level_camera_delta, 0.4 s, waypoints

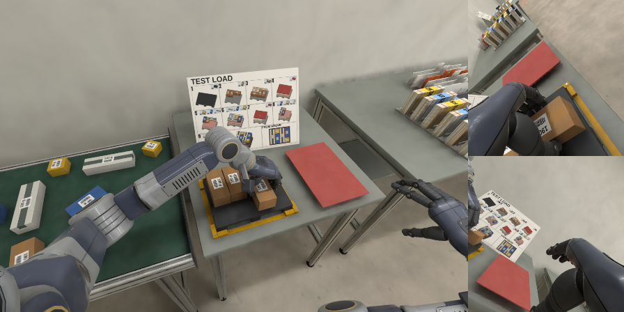R 405 471 270, -22 71 67, -22 -71 67, 96, tips 15 -12 123, 21 106 124, 4 106 125, -13 107 122, -28 104 102. L 87 554 382, 0 100 0, -96 0 -29, 50, tips 15 -13 124, 21 -78 125, 4 -78 126, -13 -78 122, -27 -85 110. Base. Camera 643, 0 73 69, 100 0 0

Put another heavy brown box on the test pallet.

R500500500t500500500i500500500m500500500r500500500 L499502500500500500486t500489499i500506500m500503499r500502500l500501500 B500500500
